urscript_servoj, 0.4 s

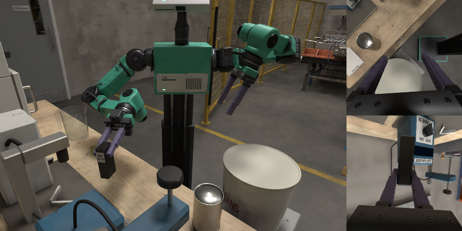R joints 17 52 -40 125 -17 -70 79, 559 -250 221, 92 -24 -32, 28 96 8, 28. L joints 115 63 -89 121 122 -81 155, 415 116 295, 4 -42 -91, -100 -9 0, 80. Torso joints 855. Camera 1076 -86 564, -91 4 -42, 5 100 0
servoj([0.2968, 0.9117, -0.6931, 2.1820, -0.2906, -1.2184, 1.3865]) # right
rq_move(167) # right
servoj([2.0028, 1.1065, -1.5548, 2.1038, 2.1291, -1.4196, 2.7128]) # left
rq_move(0) # left
set_torso([0.855])

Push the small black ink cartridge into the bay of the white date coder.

servoj([0.4992, 0.6475, -0.7618, 1.8307, -0.3804, -1.5319, 1.3932]) # right
rq_move(254) # right
servoj([2.0033, 1.1082, -1.5541, 2.1061, 2.1302, -1.4193, 2.7134]) # left
